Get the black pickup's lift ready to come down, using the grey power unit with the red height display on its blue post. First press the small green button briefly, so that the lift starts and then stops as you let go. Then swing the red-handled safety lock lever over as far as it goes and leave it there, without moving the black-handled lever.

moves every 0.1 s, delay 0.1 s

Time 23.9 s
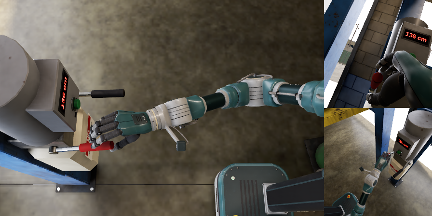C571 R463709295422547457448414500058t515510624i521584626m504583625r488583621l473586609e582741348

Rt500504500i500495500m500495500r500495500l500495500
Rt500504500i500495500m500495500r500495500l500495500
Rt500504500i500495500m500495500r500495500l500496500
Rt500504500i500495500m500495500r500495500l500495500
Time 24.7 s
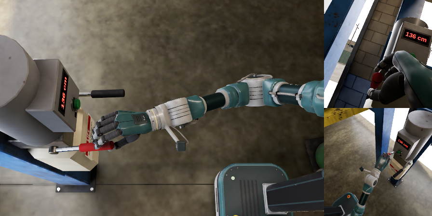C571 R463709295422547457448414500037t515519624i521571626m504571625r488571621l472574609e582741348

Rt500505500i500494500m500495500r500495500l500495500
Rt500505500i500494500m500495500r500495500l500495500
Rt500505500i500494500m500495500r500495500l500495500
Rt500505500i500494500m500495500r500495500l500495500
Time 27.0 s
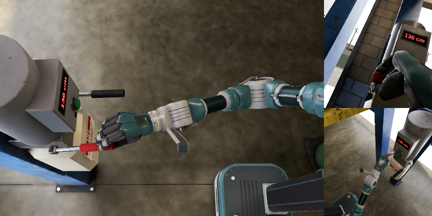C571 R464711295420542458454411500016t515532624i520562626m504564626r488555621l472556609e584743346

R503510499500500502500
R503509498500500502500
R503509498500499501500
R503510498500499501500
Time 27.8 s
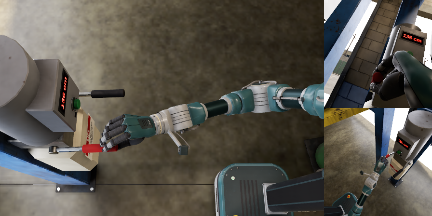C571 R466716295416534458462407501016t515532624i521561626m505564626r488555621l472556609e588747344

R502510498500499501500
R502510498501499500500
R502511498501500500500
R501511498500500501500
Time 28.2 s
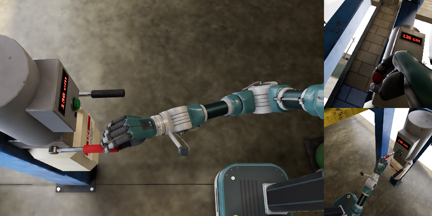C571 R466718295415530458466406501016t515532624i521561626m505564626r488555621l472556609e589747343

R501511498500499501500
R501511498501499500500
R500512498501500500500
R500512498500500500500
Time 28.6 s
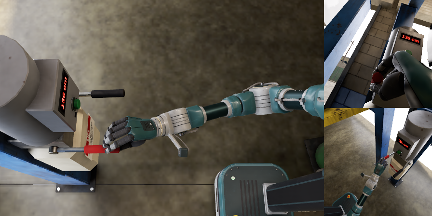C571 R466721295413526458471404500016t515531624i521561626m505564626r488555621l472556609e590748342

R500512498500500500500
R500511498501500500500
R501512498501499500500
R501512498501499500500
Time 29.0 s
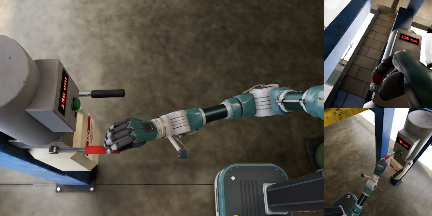C571 R467723295412523458475403501017t515531624i521561626m505565626r488555621l472556609e590748342

R501511498500500500500
R500512498500500500500t507538481
R500512498501499500500
R500511498501499500500
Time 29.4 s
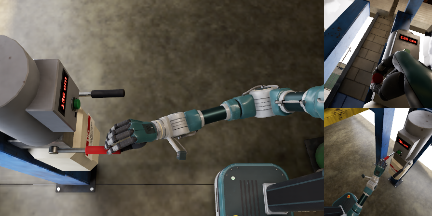C571 R467726295411518458479402501017t515531624i521561626m505565626r488555621l472556609e590748341

R500512497501500499500
R499512497501500499500
R499512497501500500500
R499512497501499500500
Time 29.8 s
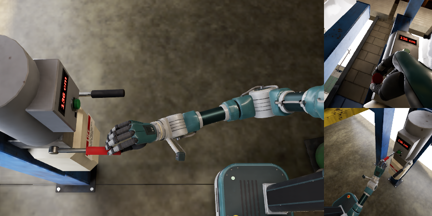C571 R466728295410515458484401501017t515531624i521561626m505565626r488555621l472556609e590749340

R498513497500499499500
R498512497500500499500
R498512497501500499500
R497512497501499499500t509539480i498474488
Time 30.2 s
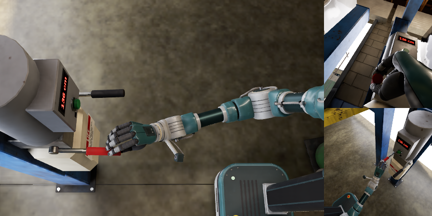C571 R466731295410511458488401501017t514531624i521561626m505565626r488555621l472556609e589749339

R497512497501499499500
R497512497501500499500
R497512496501500499500
R496512496501499499500
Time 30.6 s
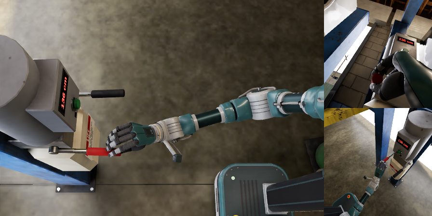C571 R466733295409507458492400501017t515531624i524560626m506565626r488555621l472556609e587748338

R496512496501499499500
R496512496501500499500
R496512496501500499500
R496512496500499499500
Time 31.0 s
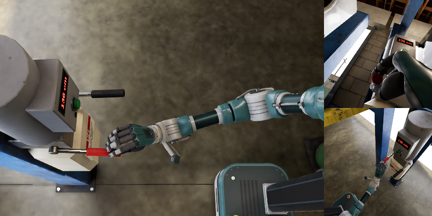C571 R465735295409503458497400501017t515531624i524560626m505566625r488555621l472556609e585748337

R496512496500499499500
R495512496
R495512496501500498500t510539480m499481493
R495512496501500499500
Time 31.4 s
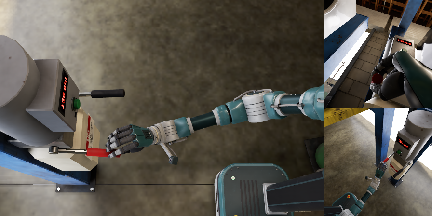C571 R465737295409499458501400501017t515531624i524559626m505566625r488555621l472556609e583747336

R495512496501499499500
R495512497501499498500
R495511498501500498500
R495512498501500498500
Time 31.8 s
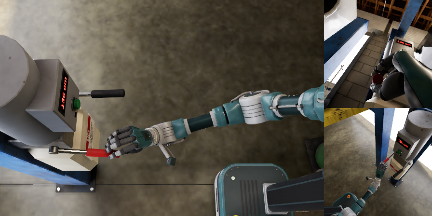C571 R464740295409495458505400501016t514531624i524559625m504566625r488555621l472556609e580746334

R494512498500499498500t512539480
R494512498500499498500
R494512498501500498500
R493512498501500498500
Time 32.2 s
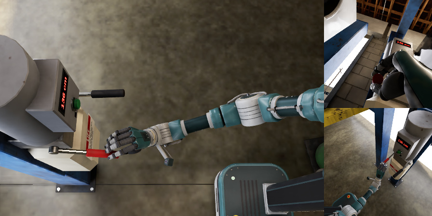C571 R463742295410491458510400501016t514531624i524559625m504567625r488555621l472556609e576744332

R493512498500500498500
R492512498500500498500
R492511498501500498500t513539480i496475488
R491511498501500497500
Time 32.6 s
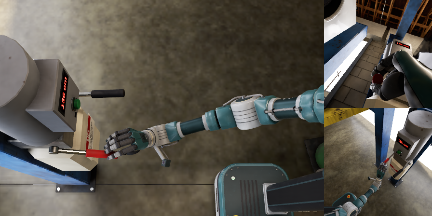C571 R462744295410487458515401500017t514531624i523559626m504567625r488555621l472556609e571742329

R491512498500500497500
R490512499500500497500
R491511499500500497500
R492509499
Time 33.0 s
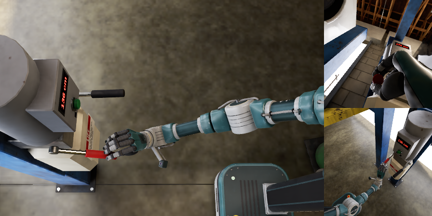C571 R461746295411483458519402501017t514531624i522559626m503567625r488555621l472556609e565738324

Rt515539479
hold
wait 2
R493508499
R492509499500500493500
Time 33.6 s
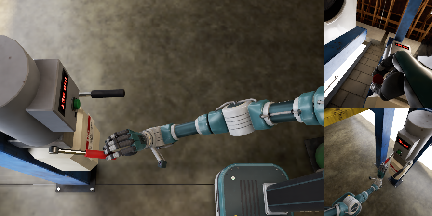C571 R461746295411482458519402501017t514531624i522559626m503567625r488555621l472556609e564737323

R491510499e499498505
R491510499500500492500m501482495
R490510499
R490510499500500492500
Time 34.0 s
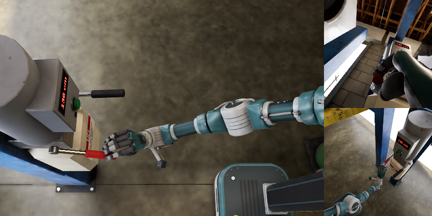C571 R460747295411483458518402501018t513531624i522560626m503568625r488555621l472556609e563736323

R489510499
R489511499500500492500e499498503
R489511499500500491500t517539479
R489511499
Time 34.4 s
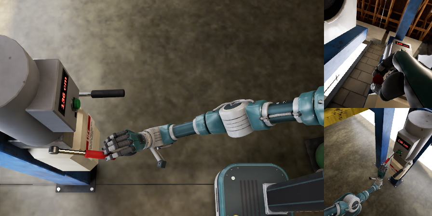C571 R460748295411484457518402501018t513531624i522560626m503569624r488555621l472556609e561735322

R488511499500501491500e501499503
R488512499501501490500
R487513499t507539480i498476489
R486513499500500490500
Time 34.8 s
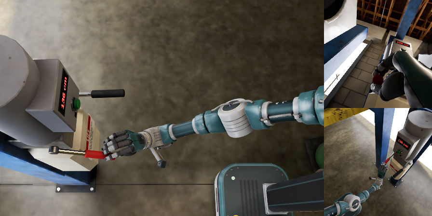C571 R459749295411485457517401500018t513531624i522560626m503569624r488555621l472556609e560734321

R486514499
R497502499501500500500
hold
hold
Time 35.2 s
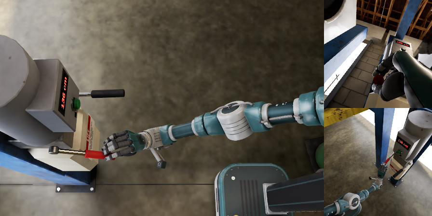C571 R460748294412481457521402501017t511532623i521560626m502568625r488555621l472556609e559733320

hold
R495503499
hold
R495504499t505525491i499485495m502489498
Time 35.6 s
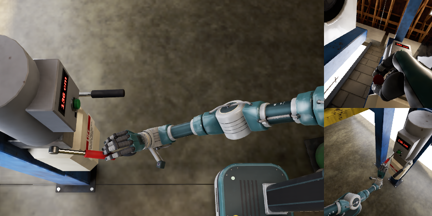C571 R460748294412481457520402501017t511532623i521560626m502568625r488555621l472556609e559733320

R494506499501500494500t501504499i500497499m500498500
R493507499501500493500t500499500i500501500m500501500r500501500l500501500
R493507500501500493500t500499500i500501500m500501500r500502500l500502500
R493507500t501498500i499501500m500501500r500503500l500503500
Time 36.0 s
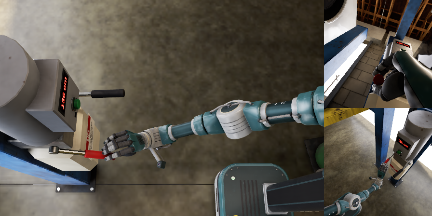C571 R460749294411485457516401501022t511531623i521564626m502573625r488555621l472557609e560734322

R499499499500500501500t500496500i499500499r500503500l500503500
Rt501491500i499506498m500503500r500510500l500510500
R499499499t503492500i499509498m501507500r500512500l500515500
Rt503494501i500510499m501507501
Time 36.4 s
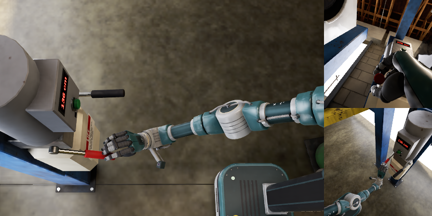C571 R459750294411484457518402501035t512523624i521570625m502577625r488565621l472567609e560734321

R502498499t503498501i500507500m502505501r500508500l501508500
Ri500500501m501500500
Rm501496500
R501500499500500499500m500494500
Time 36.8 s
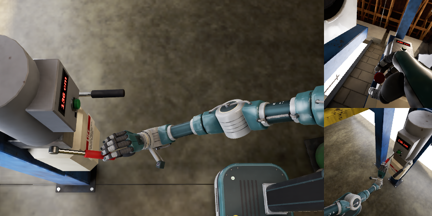C571 R459750294411484457517402501040t515521625i521574625m504579625r488572621l473574609e560734321

R499501499500500498500i500498500m500495500
R499501499500500498500m500495500
R499502498500500497500m500494499
R498503498500500497500m500493499
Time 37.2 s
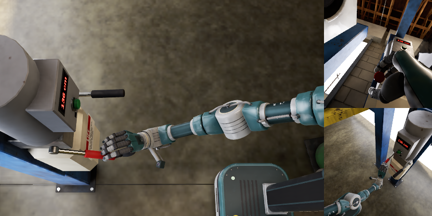C571 R458750294411486457515401501039t515521625i521573625m504578626r488573621l473575609e560733321

R497504499501500497500i501499500m500491499
R496505498501500496500m500490499
R500500499500500499500m500488499
Ri500498500m500486499
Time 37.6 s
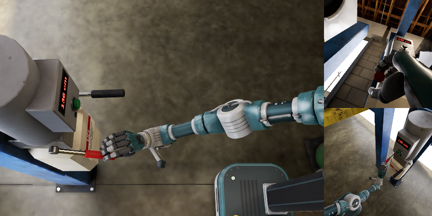C571 R459750294411487457514401501039t515521625i522573626m504578626r488573621l473575609e561734322

Rm500487498
Rm500487497
R499502498
Rm500486497
R500502498501500498500t500495500i499505500m500491497r500505500l500505500
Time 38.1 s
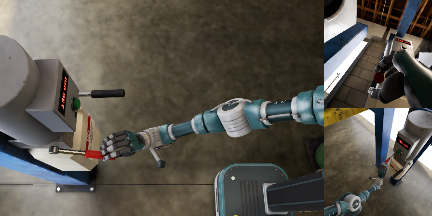C571 R458750294411486457515401501038t515521625i522572626m504576626r488573621l473575609e561734322

R503501498t500491500i499509500m500496498r500509500l500509500
R506501498500500498500t500496500i500504500m500492497r500504500l500504500
R509501498t500494500i500506500m500498498r500506500l500506500
R513502499t501498500i500502500m500497498r500502500l500501500
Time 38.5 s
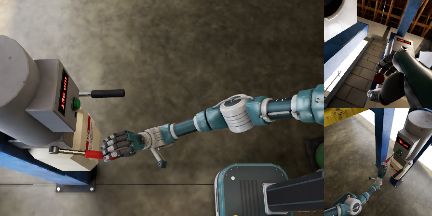C571 R460750294410488457513401501047t514515625i521579626m504575625r488579622l473582610e565738328

R519504498t501493500i500507500m500505499r500507500l500507500
R525504499500499500500t500498500i500501500m500503500r500501500l500501500
R530503499500497500500t500494500i500506500m500512502r500506500l500505499e527513518
R533501499500496500500t500498500i500502500m500508502r500502500l500501499
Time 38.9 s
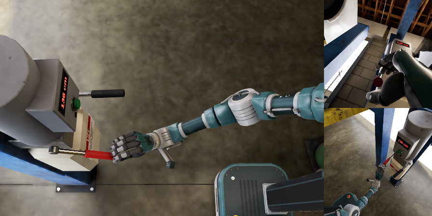C571 R469752294411489456512401501057t515510625i521583626m504580624r488584622l472586610e576743336

R536500496500495500500t500493500i500507500m500512501r500507500l501504499e531512517
R536498495500495500500t500489500i500511500m500513500r500511500l500507498
R534496495500495501500t500484500i500516500m500516500r500513500l500511496
R530494496500495501500t500484498i500512499m500515500r500513500l499512494e524505513
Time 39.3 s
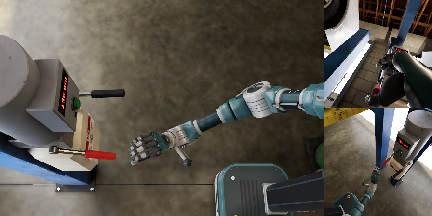C571 R484751292414489450512401502084t515498625i521597626m504597626r488596622l472595607e589747344

R527493496500496500500i500509498
R524492497500497500500r500507500l499507496
R519493497
R512495498499498501500
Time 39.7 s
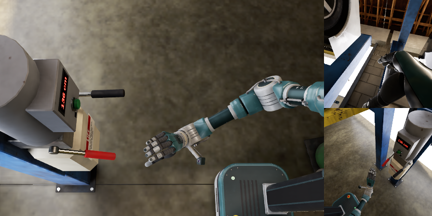C571 R495748291416489446512401502096t515488623i521605624m503606626r487607622l472601604e598748349

hold
R502499499
hold
hold
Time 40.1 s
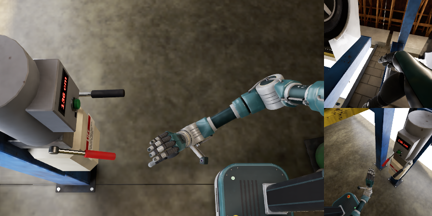C571 R496748291417488445512401503096t515488623i521606624m503606626r488607622l472601604e599748349

hold
hold
hold
R501500500
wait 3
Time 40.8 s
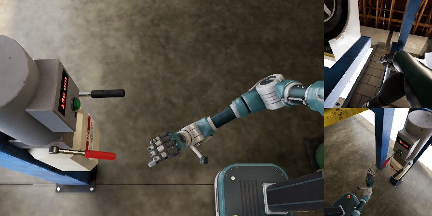C571 R496748291417488445512401503096t515488623i521606624m503606626r487607622l472601604e599748350

hold
hold
hold
hold
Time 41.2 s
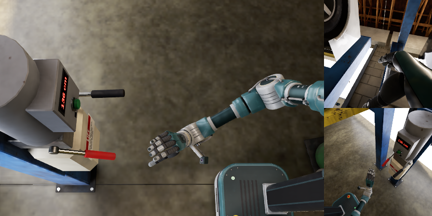C571 R496748291417488445512401503096t515488623i521606624m503606626r487607622l472601604e599748350

hold
hold
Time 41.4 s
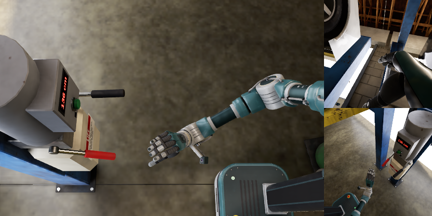C571 R496748291417488445512401503096t515488623i521606624m503606626r487607622l472601604e599748350

hold
hold
hold
hold
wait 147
done
